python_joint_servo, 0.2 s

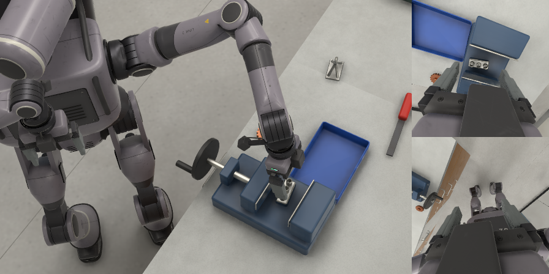R joints 122 -2 -72 71 -62 114 -95, 339 37 340, 0 0 -100, 0 -100 0, 94. L joints -23 120 14 85 -70 76 -123, 436 540 155, 10 14 -99, 79 -61 0, 94. Torso joints 330. Camera 1112 306 1507, -53 4 -85, 21 97 -9
right.servo_j([2.131, -0.042, -1.250, 1.242, -1.090, 1.986, -1.661])
right.gripper.move(0.094)
left.servo_j([-0.400, 2.094, 0.241, 1.483, -1.216, 1.328, -2.155])
left.gripper.move(0.094)
torso.move(0.330)

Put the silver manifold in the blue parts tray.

left.servo_j([-0.403, 2.092, 0.240, 1.485, -1.218, 1.323, -2.153])
